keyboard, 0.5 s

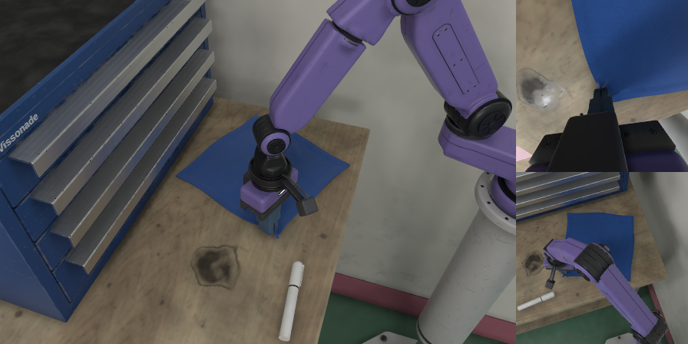R 21 650 502, 0 100 0, 65 0 76, 3. Camera 668, 0 71 70, 100 0 0

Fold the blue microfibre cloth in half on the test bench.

> d28 r61 w33 k2 j2
